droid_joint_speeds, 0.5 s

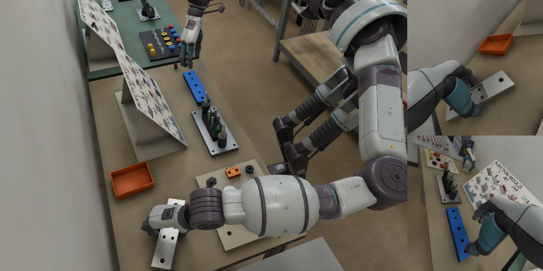R joints 108 60 -78 126 80 -59 12, 612 -123 140, 1 -1 -100, 58 82 0, 71, tips 21 12 153, 34 103 155, 9 104 155. L joints 78 67 -49 79 85 -54 -15, 793 571 23, 0 0 -100, -95 32 0, 54, tips 22 -21 153, 34 -95 155, 9 -95 155. Torso joints 427. Base. Camera 755 941 885, -12 -64 -76, -98 18 0

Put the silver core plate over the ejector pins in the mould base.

[0.00, 0.00, 0.00, 0.00, 0.00, 0.00, 0.00, 0.40, 0.000, 0.000, 0.000, 0.000, 0.000, 0.000, 0.000, 0.000, 0.000, 0.02, 0.01, 0.01, 0.02, 0.00, -0.03, 0.01, 0.71, 0.007, -0.075, -0.021, -0.004, 0.043, -0.008, -0.001, 0.041, -0.011, 0.000, 0.000, 0.000, 0.000]
